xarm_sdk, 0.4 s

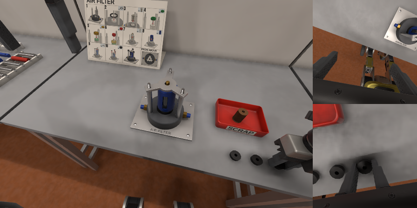R 260 -340 19, 0 0 -100, -14 -99 0, 29. L 331 229 314, 0 0 -100, 0 -100 0, 110. Base. Head 5 50. Camera 117 7 424, 64 6 -77, 9 -100 0
right.set_servo_cartesian([260.3, -340.5, 19.0, -180.0, 0.1, -8.1])
right.set_gripper_position(221)
left.set_servo_cartesian([331.5, 229.4, 313.6, 180.0, 0.0, 0.0])
left.set_gripper_position(850)
base.move(0.0, 0.0, 0.0)
head.move(4.9, 50.0)

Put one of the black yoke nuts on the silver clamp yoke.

right.set_servo_cartesian([259.2, -339.9, 44.3, -179.9, 0.1, -8.1])
right.set_gripper_position(116)
left.set_servo_cartesian([331.4, 229.5, 313.9, 179.9, 0.0, 0.0])
head.move(4.9, 49.9)
